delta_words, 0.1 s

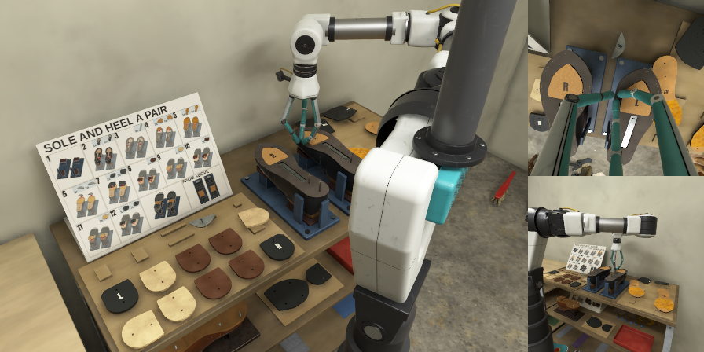R 103 692 1038, 0 100 0, 95 0 32, 7, tips 0 -9 200, 9 5 200, -9 5 200. Base. Camera 823, 0 62 78, 100 0 0

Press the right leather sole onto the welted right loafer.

R right 4 away 2 open 1t500500500i500500500m500500500 B500500500
